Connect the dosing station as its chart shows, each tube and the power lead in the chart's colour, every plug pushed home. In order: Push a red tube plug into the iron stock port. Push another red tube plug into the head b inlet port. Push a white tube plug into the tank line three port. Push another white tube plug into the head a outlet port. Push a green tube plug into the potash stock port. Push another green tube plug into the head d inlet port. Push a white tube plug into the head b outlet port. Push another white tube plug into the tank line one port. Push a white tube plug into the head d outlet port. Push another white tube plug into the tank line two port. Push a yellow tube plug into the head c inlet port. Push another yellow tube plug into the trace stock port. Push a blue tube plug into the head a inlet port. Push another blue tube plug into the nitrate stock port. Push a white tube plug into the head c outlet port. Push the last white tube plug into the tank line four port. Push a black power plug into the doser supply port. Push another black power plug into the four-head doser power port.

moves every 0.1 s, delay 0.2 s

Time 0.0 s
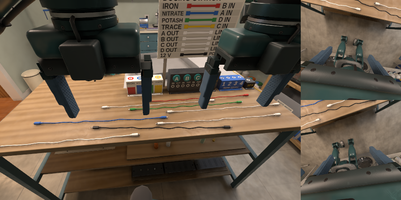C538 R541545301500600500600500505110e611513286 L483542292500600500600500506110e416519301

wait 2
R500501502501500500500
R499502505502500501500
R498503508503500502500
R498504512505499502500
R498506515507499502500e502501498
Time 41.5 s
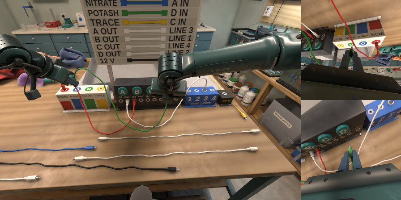C538 R516589358505587550600500491012e582522309 L427572368514574566405491530012e376535271

R499523513500493500500 L505515521506496494500
R500516508500495500500 L503510514504497496500
R500508504 L501505507
hold
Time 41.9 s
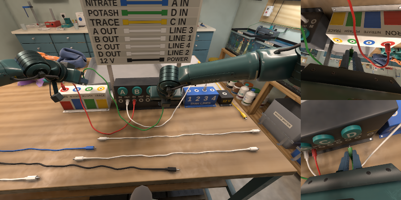C539 R514600365498587550600500504012e581529310 L429578379516565574402499521012e379539276

hold
hold
hold
R499500503 L500504499
R499500505 L499508498
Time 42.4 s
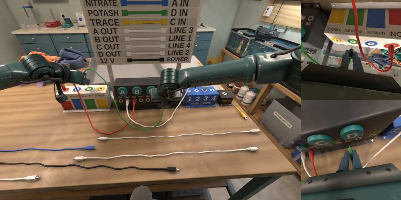C538 R514601366497587550600500506012e581529311 L429579380515565575402500520012e379539276

R499500505 L499508498
R500500505 L500506499
R500500505 L500505499
R500501506 L500506500
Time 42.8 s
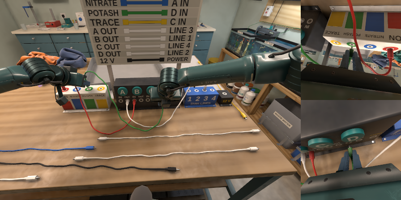C538 R514601368497587550600500505012e580530311 L429582380515565575402500520012e379540276

R499500508 L500508500
R500500509 L500511500
R500500510 L500514499
R500500511 L500516499499500500500
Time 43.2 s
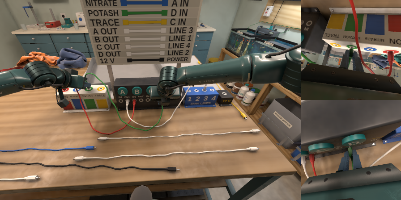C538 R513601370497587549600500505012e578530312 L429584380515564575402499520012e379542276

R500500510
L500512499
hold
hold
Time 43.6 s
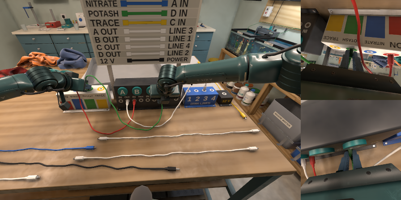C538 R513602372497587549600500506012e578531313 L429585380515562577402499520012e379543276

R500500504501500500500 L500507499498500500500
R500500501500500500500 L500502499500500500500
L500501499
R500500501500500500514 L500501499500500500514
R500500501500500500510 L500501500500500500510
